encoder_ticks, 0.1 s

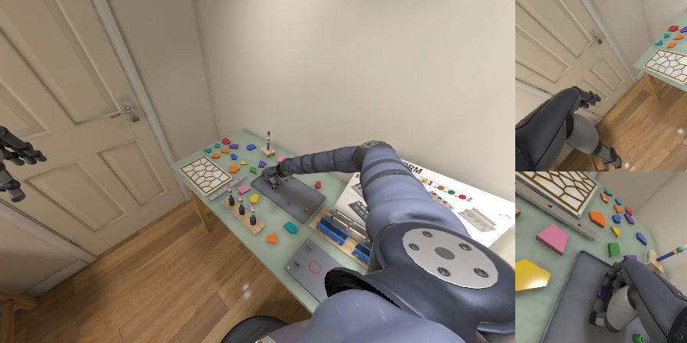R joints 72 54 -111 72 64 -19 37, 609 -399 2, 0 0 -100, 100 8 0, 13, tips 18 27 106, 17 67 108, 7 43 74, -10 40 66, -21 39 60. L joints 76 37 -35 106 55 -115 42, 549 216 439, 0 0 -100, -100 0 0, 96, tips 15 12 123, 21 -106 124, 4 -106 125, -13 -107 122, -28 -104 102. Torso joints 753. Base. Head -31 44. Camera 121 -43 669, 62 -37 -69, -51 -86 0
2870,2668,786,2862,2775,1830,2470,13,18,27,106,17,67,108,7,43,74,-10,40,66,-21,39,60,2917,2464,1648,3258,2671,742,2530,96,15,12,123,21,-106,124,4,-106,125,-13,-107,122,-28,-104,102,753,0,0,2048,1697,2543

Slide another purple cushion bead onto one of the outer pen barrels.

2866,2665,788,2858,2772,1832,2473,13,18,27,106,17,67,107,7,44,73,-10,40,65,-21,39,60,2917,2464,1648,3258,2671,742,2530,96,15,12,123,21,-106,124,4,-106,125,-13,-107,122,-28,-104,102,753,0,0,2048,1699,2544
